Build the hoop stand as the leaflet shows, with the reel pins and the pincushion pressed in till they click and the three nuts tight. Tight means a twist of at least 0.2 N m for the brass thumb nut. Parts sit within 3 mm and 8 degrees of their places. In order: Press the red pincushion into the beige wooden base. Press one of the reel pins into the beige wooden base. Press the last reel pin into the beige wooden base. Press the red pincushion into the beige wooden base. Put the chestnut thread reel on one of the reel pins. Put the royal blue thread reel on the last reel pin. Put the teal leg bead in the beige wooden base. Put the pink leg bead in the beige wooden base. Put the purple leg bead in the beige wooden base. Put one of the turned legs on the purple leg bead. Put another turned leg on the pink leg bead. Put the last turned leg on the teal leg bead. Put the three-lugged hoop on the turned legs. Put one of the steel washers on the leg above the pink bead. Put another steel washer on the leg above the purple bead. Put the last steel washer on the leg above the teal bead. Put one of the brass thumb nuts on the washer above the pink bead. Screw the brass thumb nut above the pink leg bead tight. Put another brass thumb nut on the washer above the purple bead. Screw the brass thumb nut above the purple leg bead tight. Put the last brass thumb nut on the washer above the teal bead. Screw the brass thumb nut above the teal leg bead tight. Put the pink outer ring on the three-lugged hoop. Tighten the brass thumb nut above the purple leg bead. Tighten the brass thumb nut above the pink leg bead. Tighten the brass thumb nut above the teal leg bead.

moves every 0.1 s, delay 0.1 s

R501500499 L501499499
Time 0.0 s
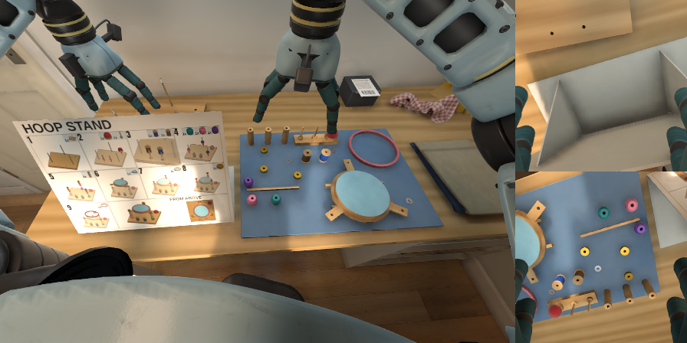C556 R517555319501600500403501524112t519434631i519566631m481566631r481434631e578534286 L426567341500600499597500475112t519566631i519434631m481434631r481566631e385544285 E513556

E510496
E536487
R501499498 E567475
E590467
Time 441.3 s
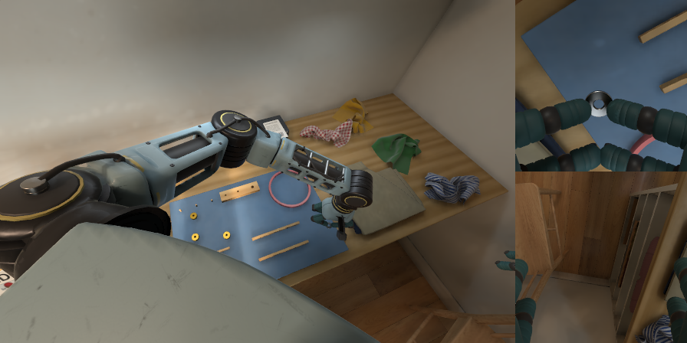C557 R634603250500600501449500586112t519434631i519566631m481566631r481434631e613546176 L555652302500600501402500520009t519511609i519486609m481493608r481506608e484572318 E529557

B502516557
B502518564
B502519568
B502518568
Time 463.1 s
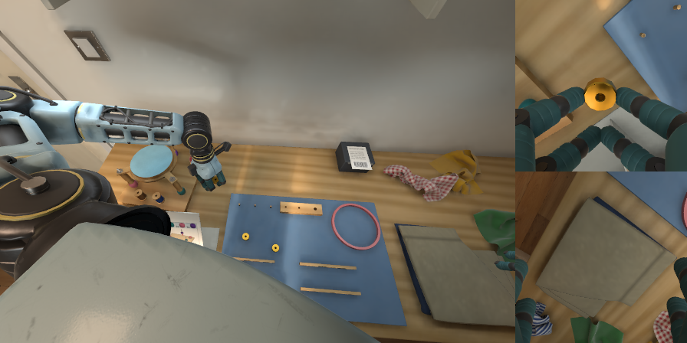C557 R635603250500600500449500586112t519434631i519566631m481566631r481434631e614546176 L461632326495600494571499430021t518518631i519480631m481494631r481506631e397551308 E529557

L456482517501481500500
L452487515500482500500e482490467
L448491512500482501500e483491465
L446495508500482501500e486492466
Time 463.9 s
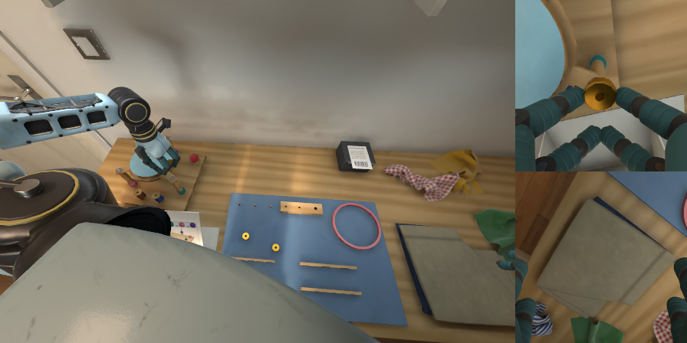C557 R635602250500600500449500586112t519434631i519566631m481566631r481434631e614546176 L425624336499600492595499469021t518518631i519480631m481494631r481506631e384542283 E529557

L445499506500483501500
L445499506501483501500e497498484
L445500505501483501500e498500488
L447501503500484501500e498501490
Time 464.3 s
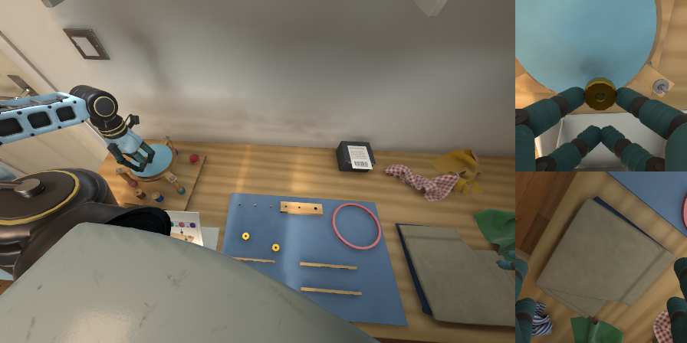C557 R635602250500600500449500586112t519434631i519566631m481566631r481434631e614546176 L406624339501600492600499490021t518518631i519480631m481494631r481506631e383540276 E529557

L448503502500485501500
L452505500500486501500
L457507498501488501500
L466507498501491501500
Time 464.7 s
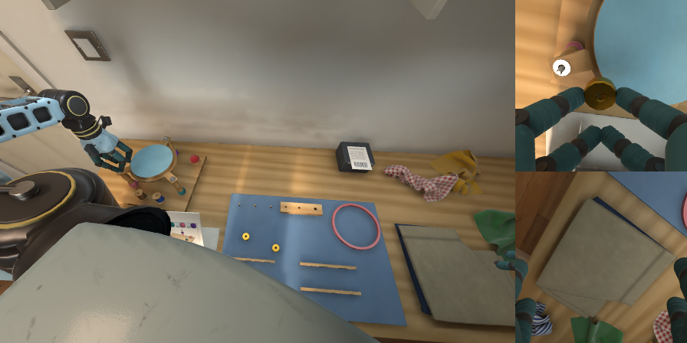C557 R635603250500600500449500586112t519434631i519566631m481566631r481434631e614546176 L387627340502600492600499509021t518518631i519480631m481494631r481506631e382541274 E529557

L476508498500493501500
L486507499
L494505500
hold
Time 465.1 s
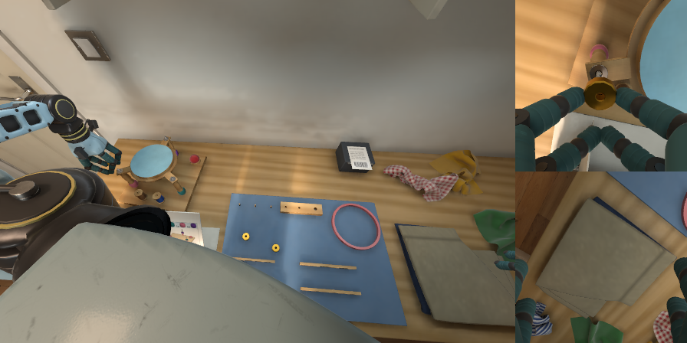C557 R635603250500600500449500586112t519434631i519566631m481566631r481434631e614546176 L379630340502600492599499517021t518518631i519480631m481494631r481506631e382542275 E529557

hold
L500500499501500500500
hold
hold
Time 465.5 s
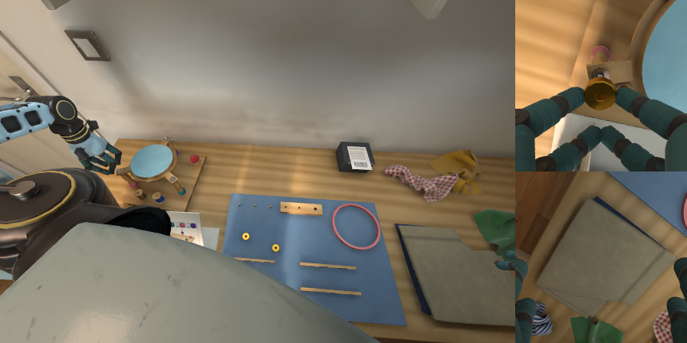C557 R635603250500600500449500586112t519434631i519566631m481566631r481434631e614546176 L379630340502600493599500517021t518518631i519480631m481494631r481506631e382542275 E529557

L500502498
L500505497
L501508497
L501509498
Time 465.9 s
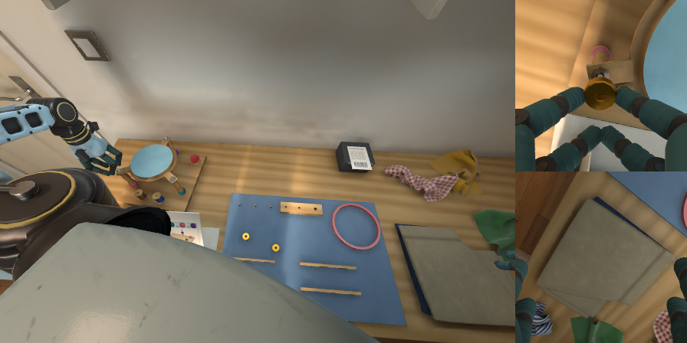C557 R635603250500600500449500586112t519434631i519566631m481566631r481434631e614546176 L379632339502600493599499517021t518518631i519480631m481494631r481506631e382542275 E529557

L500508499
L500506499
L500504499
hold
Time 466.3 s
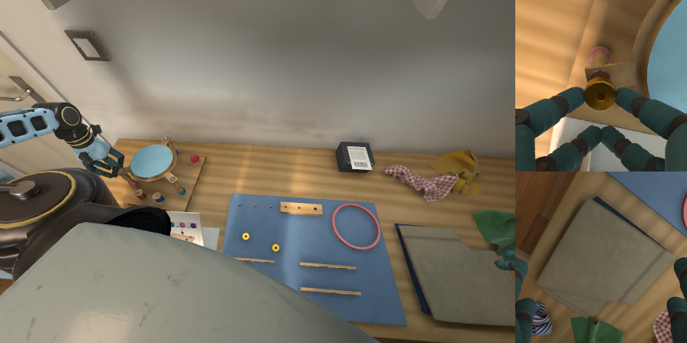C557 R635603250500600500449500586112t519434631i519566631m481566631r481434631e614546176 L379635339502600493599499517021t518518631i519480631m481494631r481506631e382542276 E529557

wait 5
L501499499
hold
hold
L500499499
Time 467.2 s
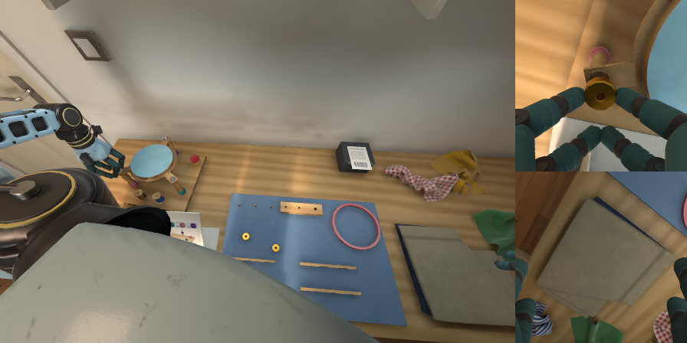C557 R635603250500600500449500586112t519434631i519566631m481566631r481434631e614546176 L379635339502600493599499517021t518518631i519480631m481494631r481506631e382542276 E529557

hold
hold
L499500498
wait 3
L499500499
L499501499
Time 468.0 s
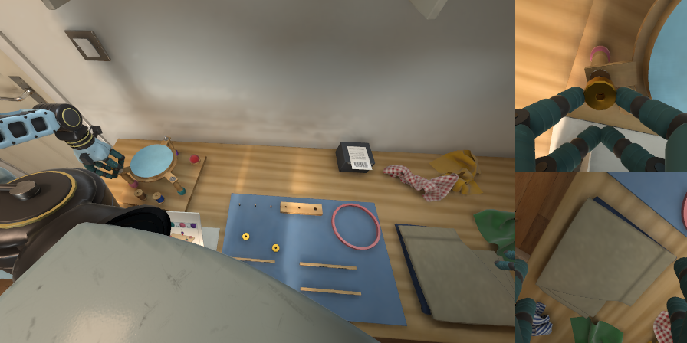C557 R635603250500600500449500586112t519434631i519566631m481566631r481434631e614546176 L379635339502600493599499517021t518518631i519480631m481494631r481506631e382542276 E529557

L499502499
L500503500
hold
L500502499
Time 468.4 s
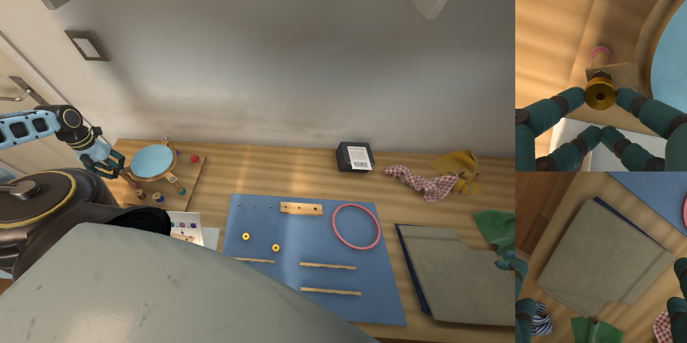C557 R635603250500600500449500586112t519434631i519566631m481566631r481434631e614546176 L379636339502600493599499517021t518518631i519480631m481494631r481506631e382542277 E529557

hold
L500501498
hold
L500500499
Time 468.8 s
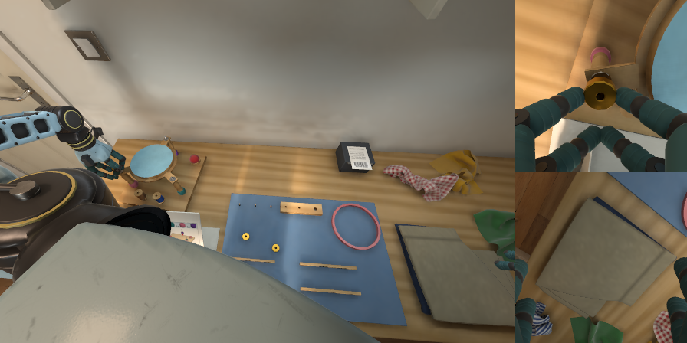C557 R635603250500600500449500586112t519434631i519566631m481566631r481434631e614546176 L379637339502600493599499517021t518518631i519480631m481494631r481506631e383543277 E529557

hold
hold
L499500499
hold
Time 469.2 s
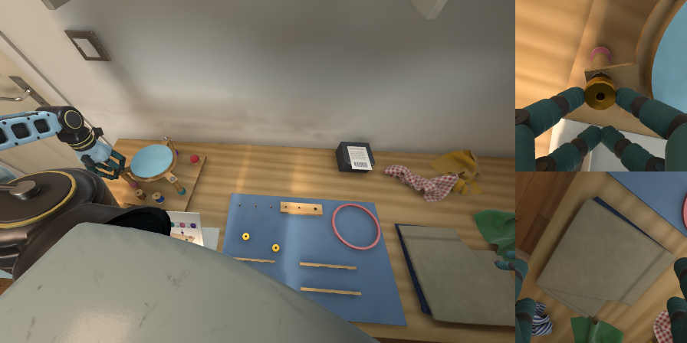C557 R635603250500600500449500586112t519434631i519566631m481566631r481434631e614546176 L379637339502600493599499517021t518518631i519480631m481494631r481506631e383543277 E529557

L499501500
hold
hold
hold
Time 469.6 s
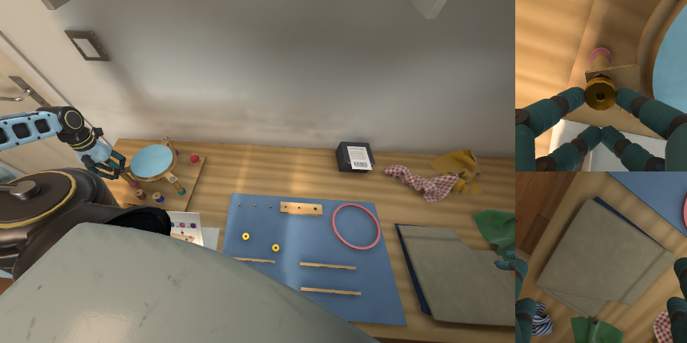C557 R635603250500600500449500586112t519434631i519566631m481566631r481434631e614546176 L379637339502600493599499517021t518518631i519480631m481494631r481506631e383543277 E529557

L499500499500503500500
L499500499500508500500
L498500499500513500500
L498500499500518500500
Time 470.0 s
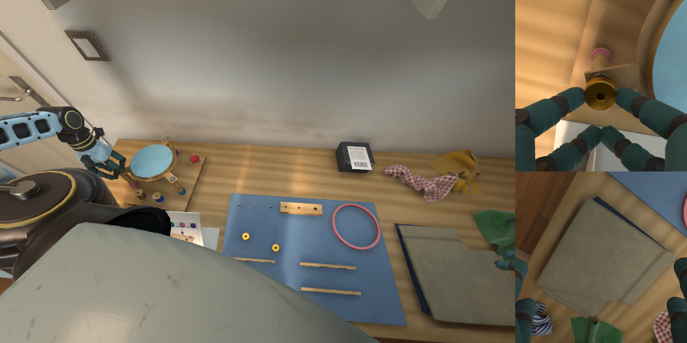C557 R635603250500600500449500586112t519434631i519566631m481566631r481434631e614546176 L378637339501600493599499511021t518518631i519480631m481494631r481506631e383543278 E529557

L497500499500520500500e500502499
L497500499500521500500e500502499
L497499499500521500500e500502499
L497499499500521500500e500500499
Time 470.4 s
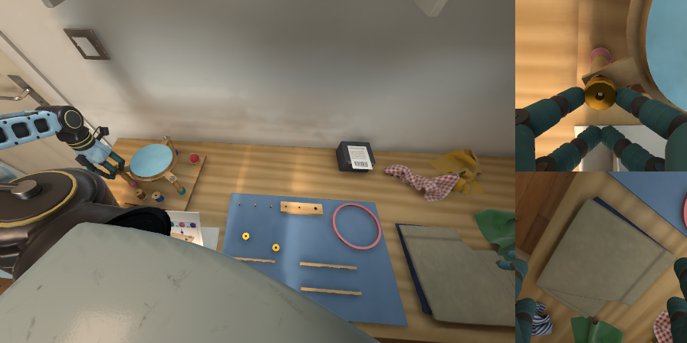C557 R635602250501600500449500586112t519434631i519566631m481566631r481434631e614546176 L377636339500600492599499486021t518518631i519480631m481494631r481506631e383542277 E529557

L497499500500521500500e500500500
L497499500500521500500e500500500
L497499501500522500500e500500500
L497499500500522500500e500500499
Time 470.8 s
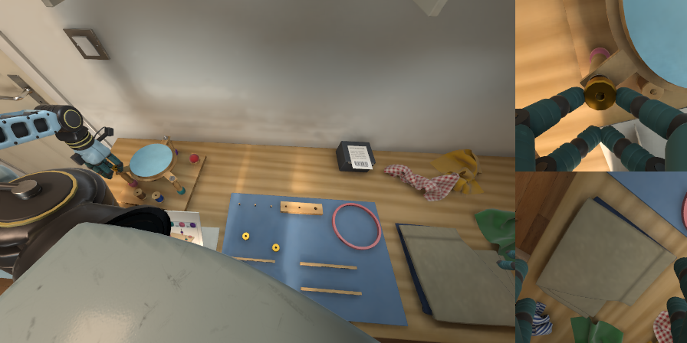C557 R635602250500600500449500586112t519434631i519566631m481566631r481434631e614546176 L376636339498600493592499460021t518518631i519480631m481494631r481506631e383542277 E529557

L497499500500521500500e500500499
L498500500500521500500e500500499
L498499501500521500500e500500500
L498499501500521500500e500500500
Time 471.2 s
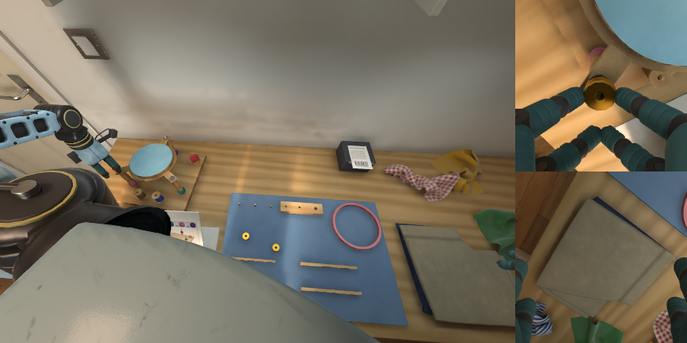C557 R635602250500600500449500586112t519434631i519566631m481566631r481434631e614546176 L375636339496600494578499437021t518517631i519480631m481494631r481506631e383542277 E529557

L498499501500521500500e500500499
L498500500500521500500e500500499
L498500501500521500500e500500499
L498500501500521500500e500501500
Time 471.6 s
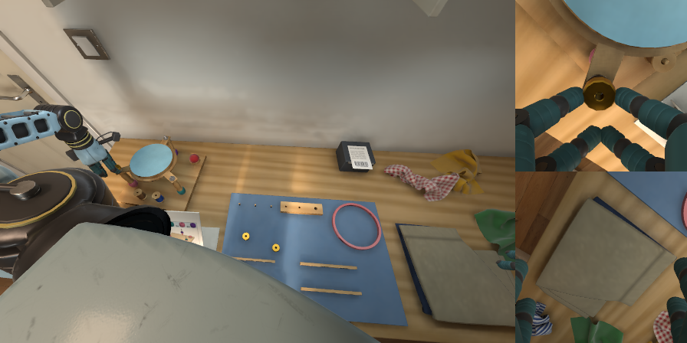C557 R635602250500600500449500586112t519434631i519566631m481566631r481434631e615546176 L374636340494600495559499419021t518517631i519480631m481494631r481506631e383543277 E529557

L498500502500521500500
L499500501500522500500
L499499502500522500500
L499499502500521500500
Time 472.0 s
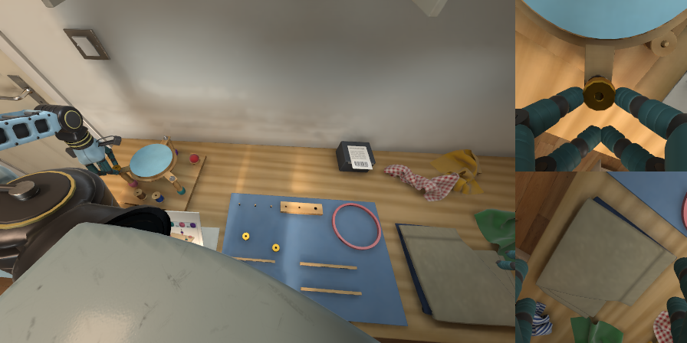C557 R635602250500600500449500586112t519434631i519566631m481566631r481434631e614546176 L373637341493600497535499406021t518517631i519480631m481494631r481506631e383543278 E529557

L499499502500521500500
L500499502500521500500
L500499501500518500500
L499499501500513500500
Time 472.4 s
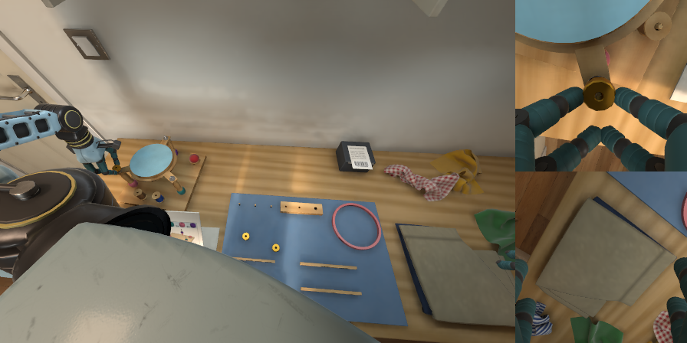C557 R635602250500600500449500586112t519434631i519566631m481566631r481434631e614546176 L372636342492600498509499400021t518517631i519480631m481494631r481506631e383543278 E529557

L499499500500507500500
hold
hold
hold
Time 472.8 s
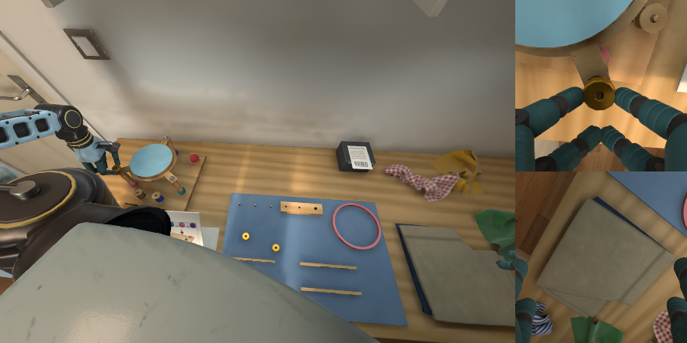C557 R635602250500600500449500586112t519434631i519566631m481566631r481434631e614546176 L372636343492600499500499400021t518517631i519480631m481494631r481506631e383543278 E529557

L500500499501504500500
L500500500500509500500
L499499502500514500500
L499499502500518500500
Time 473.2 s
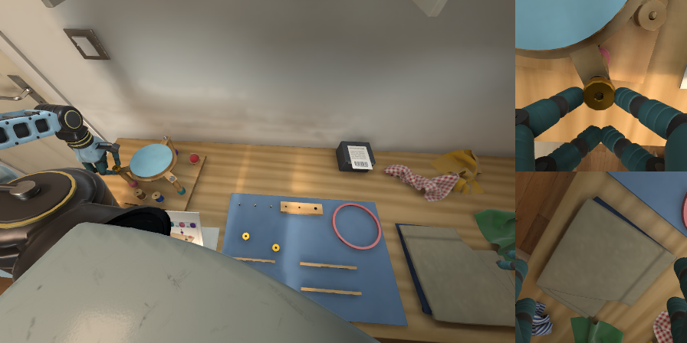C557 R635602250500600500449500586112t519434631i519566631m481566631r481434631e614546176 L372637343492600500494499400021t518517631i519479631m481494631r481506631e383543278 E529557

L499499503500521500500
L500499503500522500500
L501499503500522500500
L501499503500522499500e499504498
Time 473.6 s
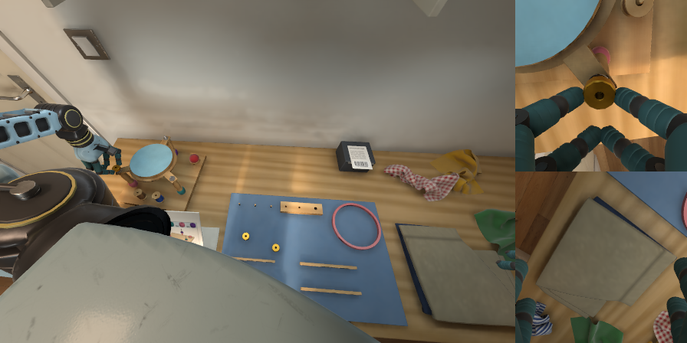C557 R635602250500600500449500586112t519434631i519566631m481566631r481434631e614546176 L371637345492600501468499405021t518517631i519480631m481494631r481506631e383543279 E529557

L502499502500522499500
L502499502500521500500
L502500501500521500500
L502500502501522500500
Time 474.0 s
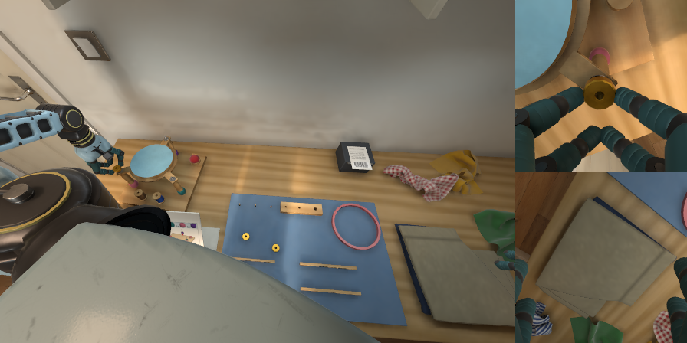C557 R635603250500600500449500586112t519434631i519566631m481566631r481434631e614546176 L372637346493600503444499417021t518517631i519480631m481494631r481506631e383545278 E529557

L502500502501522500500
L502499502500522500500
L503499501500521500500
L503499501500521500500
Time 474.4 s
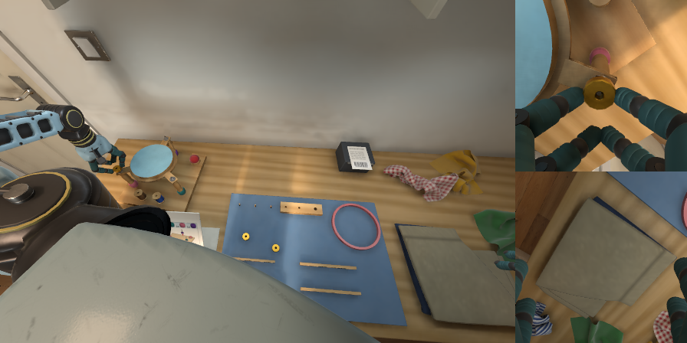C557 R635603250500600500449500586112t519434631i519566631m481566631r481434631e614546176 L373637348495600505423499436021t518517631i519480631m481494631r481506631e383545278 E529557

L503499501500521500500
L503499500500522500500
L503499500500522500500
L503499500500522500500
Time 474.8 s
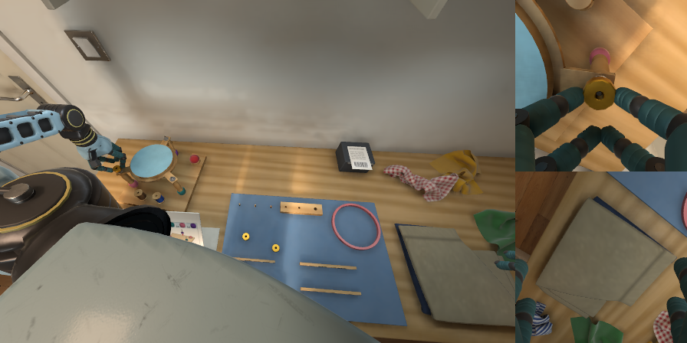C557 R635603250500600500449500586112t519434631i519566631m481566631r481434631e614546176 L374637348496600506409499459021t518517631i519480631m481494631r481506631e383545279 E529557

L503499499500522500500t500497499i500509498
L503499499500521500500e499504497
L503499499500521500500
L503500499500521500500
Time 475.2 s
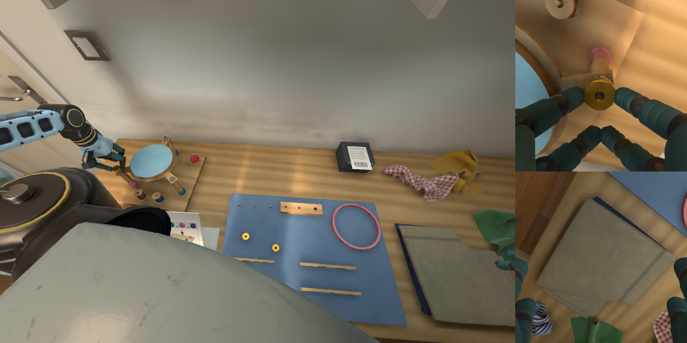C557 R635603250500600500449500586112t519434631i519566631m481566631r481434631e614546176 L375637349498600507401499485021t518517631i519480631m481494631r481506631e383545278 E529557

L503500499500522500500
L503500499500522500500
L502499499500522500500
L502499498500521500500
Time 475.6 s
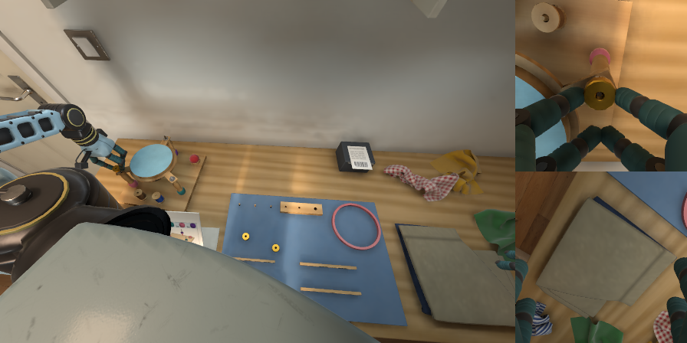C557 R635603250500600500449500586112t519434631i519566631m481566631r481434631e614546176 L377637349500600507401499512021t518517631i519480631m481494631r481506631e383545278 E529557

L502499498500518500500
L502500498500514500500
hold
hold
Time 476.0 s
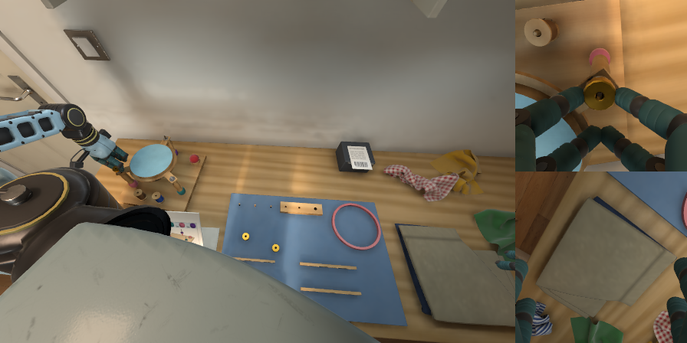C557 R635603250500600500449500586112t519434631i519566631m481566631r481434631e614546176 L378637349502600507406499533021t518517631i519480631m481494631r481506631e383545278 E529557

hold
L499499499
hold
Lt500497499i500507498m500505498r500495498
Lt500499499i500502499m500502499r500498499
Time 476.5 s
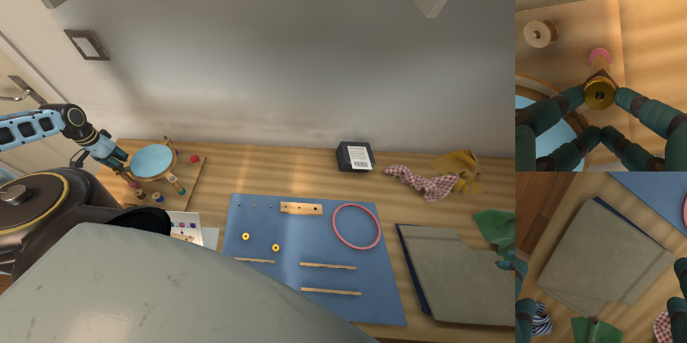C557 R635603250500600500449500586112t519434631i519566631m481566631r481434631e614546176 L378637349502600507406499534021t518517631i519480631m481494631r481506631e383545278 E529557

Lt500501500i500499500m500499500r500501500
Lt500503500i500497500m500497500r500503500
Lt500505500i500495500m500495500r500505500
Lt500510500i500489499m500482500r500518500
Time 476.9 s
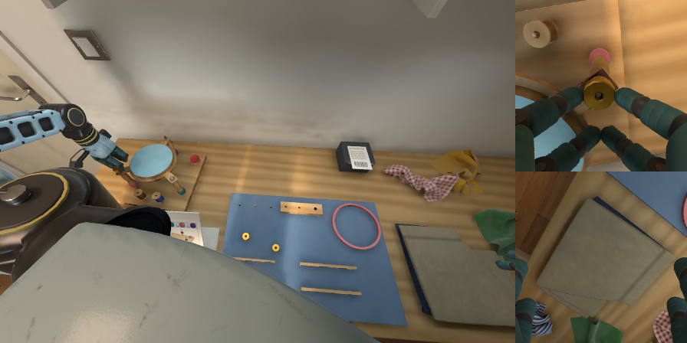C557 R635603250500600500449500586112t519434631i519566631m481566631r481434631e614546176 L378637349502600507406499534025t518519631i519478631m481492631r481508631e383545278 E529557

Lt500506500i500493499
Li500499500
Li500504500
Lm500496500
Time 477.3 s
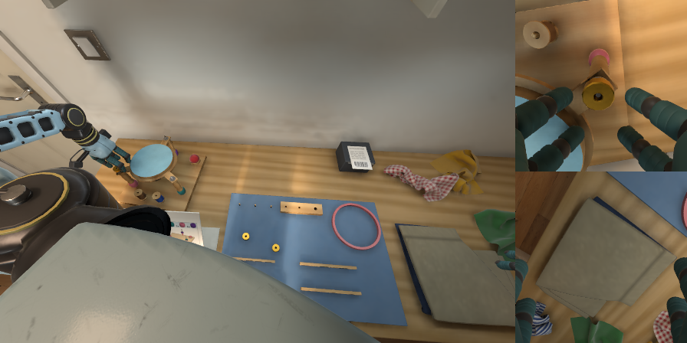C557 R635603250500600500449500586112t519434631i519566631m481566631r481434631e614546176 L378637349502600507406499534040t518526631i519470631m481477631r481524631e383545278 E529557

Li500502500
Lm500496501
Lm500496501
Lm500495501
hold
Lm500494501
Lm500497501r500499500
L501499499501497500500t500499500i500501500m500496501r500500501
L500499499501492500500
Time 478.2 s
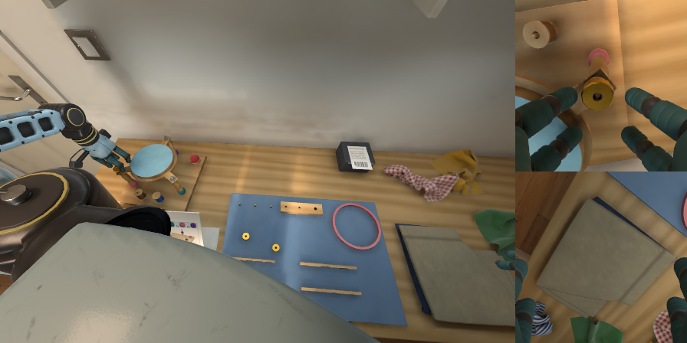C557 R635603250501600500449500586112t519434631i519566631m481566631r481434631e615546176 L378637349502600507406499534036t518526631i519474631m481476631r481525631e383545278 E529557

L499499499501486500500m500495501
L498499499500481500500
L498499499500478500500r500500499
L498499499500477500500m500499500
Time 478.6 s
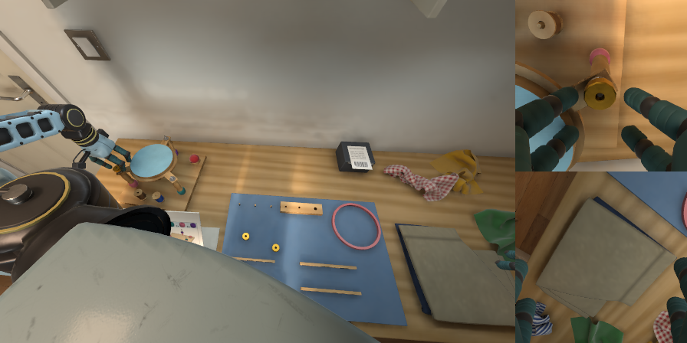C557 R635603250500600500449500586112t519434631i519566631m481566631r481434631e614546176 L377637349500600508401499516035t518526631i519474631m481472631r481526632e383545278 E529557

L498499498501477500500m500502499
L497499498501477500500e499502497
L496499498501477500500m500502500
L496499498500477500500
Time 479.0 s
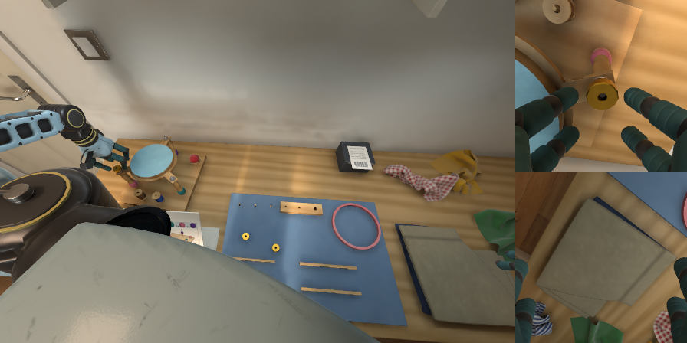C557 R635603250500600500449500586112t519434631i519566631m481566631r481434631e614546176 L376637349498600508401499487035t518525631i519474631m481474631r481526631e383544277 E529557

L496499498500477500500
L496499498500477500500
L497500498501478500500
L497500497501478500500
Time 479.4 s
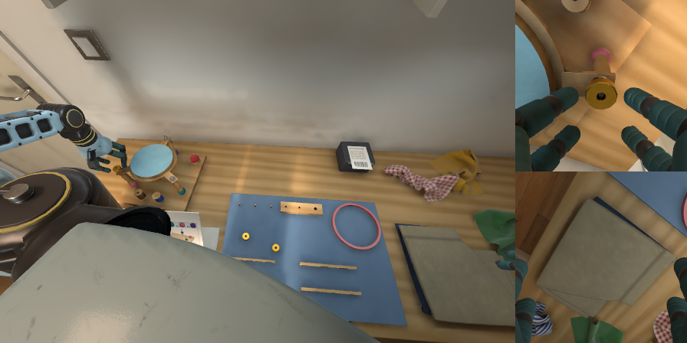C557 R635603250500600500449500586112t519434631i519566631m481566631r481434631e614546176 L374636348496600508409499459035t518525631i519474631m481474631r481526631e383544277 E529557

L497500497501477500500
L497500497500477500500
L497500497500477500500
L498500497500477500500
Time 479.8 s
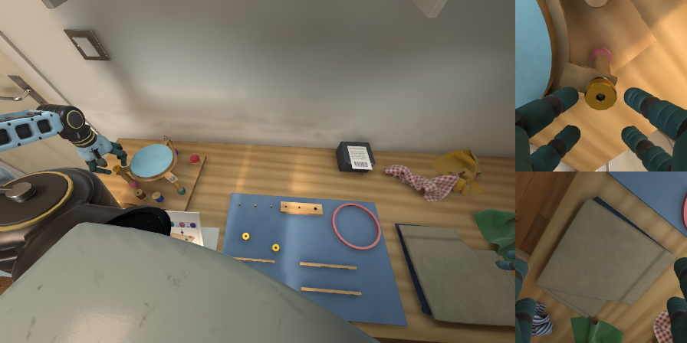C557 R635603250500600500449500586112t519434631i519566631m481566631r481434631e614546176 L373637347493600507424499435035t518525631i519474631m481474631r481526631e383544278 E529557

L498500497500477500500
L499500497500478500500e500502499
L498500496500478500500
L498500496500477500500
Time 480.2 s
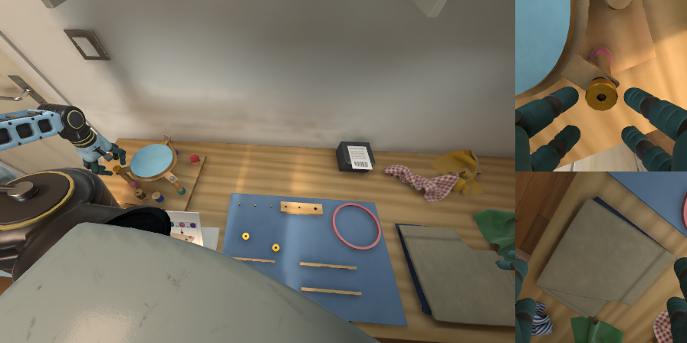C557 R635602250500600500449500586112t519434631i519566631m481566631r481434631e614546176 L373637346492600504446499416035t518525631i519474631m481474631r481526631e383543278 E529557

L498500496500477500500
L499500496500477500500
L500500495500478500500
L500500495500477500500
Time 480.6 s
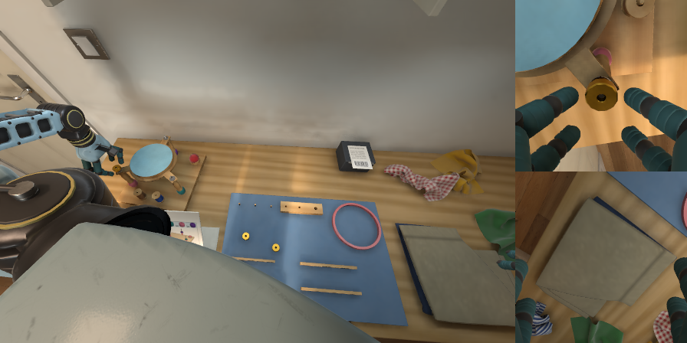C557 R635602250500600500449500586112t519434631i519566631m481566631r481434631e614546176 L372636345491600502472499404035t518525631i519474631m481474631r481526631e383543278 E529557

L500500495500477500500
L500499496500477500500
L500499496500478500500
L500499496500478500500
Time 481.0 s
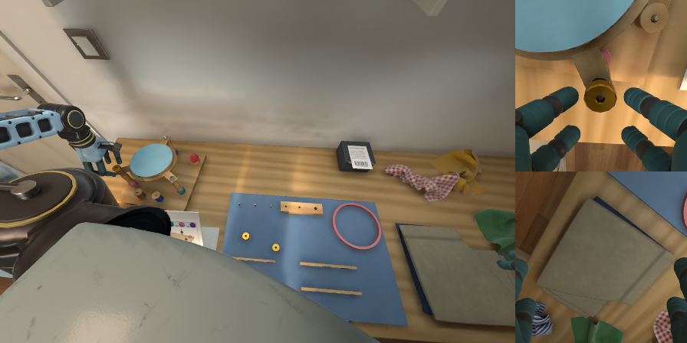C557 R635602250500600500449500586112t519434631i519566631m481566631r481434631e614546176 L373636343491600499501499400035t518525631i519474631m481474631r481526631e383543279 E529557

L501500496500477500500e499502499
Re500498500 L501501496500477500500
L502501496500477500500
L501501495500477500500
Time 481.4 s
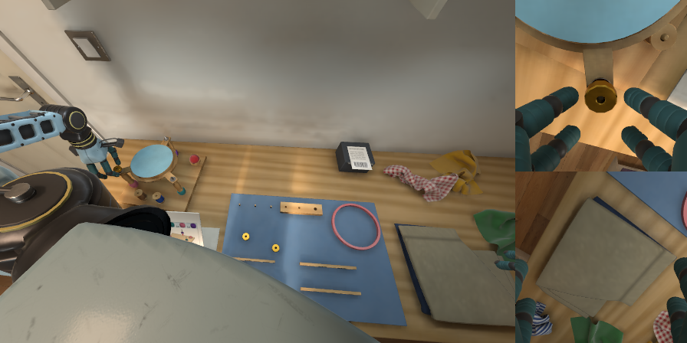C557 R635603250500600500449500586112t519434631i519566631m481566631r481434631e614546176 L373638342491600496529499404035t518525631i519474631m481474631r481526631e383544278 E529557

L502499496500477500500
L502499496500477500500
L502499496500478500500
L502500496501478500500
